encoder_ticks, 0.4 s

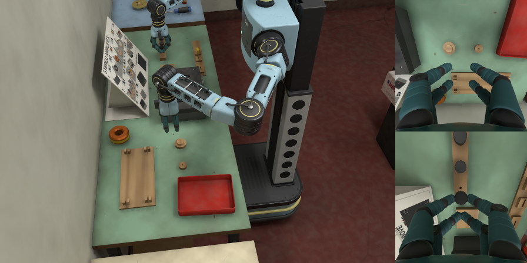R joints 65 66 -75 101 79 -84 -146, 464 -327 898, -1 1 -100, -100 0 1, 18, tips 18 -17 131, 19 17 131, -19 6 130, -19 -6 130. L joints 69 66 -65 110 84 -99 -48, 445 296 991, -1 0 -100, 0 100 0, 31, tips 19 24 131, 19 -24 131, -19 -23 131, -19 23 131. Torso joints 720. Base. Camera 413 1321 2030, -4 -68 -73, -99 10 -4
2791,2797,1191,3194,2949,1093,386,18,18,-17,131,19,17,131,-19,6,130,-19,-6,130,2832,2800,1313,3302,3007,926,1501,31,19,24,131,19,-24,131,-19,-23,131,-19,23,131,720,0,0,2048

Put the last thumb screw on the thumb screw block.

2762,2789,1178,3172,2924,1134,378,3,18,-10,128,19,3,126,-19,-3,126,-19,3,126,2832,2800,1313,3303,3007,926,1501,31,19,24,131,19,-23,131,-19,-23,131,-19,23,131,720,0,0,2048
